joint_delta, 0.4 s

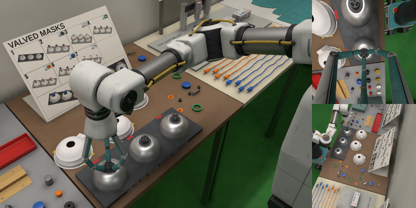R joints 70 5 -87 105 70 -96 -42, 435 161 73, 0 0 -100, -77 64 0, 23, tips 0 -19 199, 16 9 199, -15 8 199. Torso joints 383. Base. Camera 11 396 719, 53 -53 -67, -71 -71 0

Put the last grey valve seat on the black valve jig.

R516498519510522481507515t500491500i508505500m491505500 B500500500
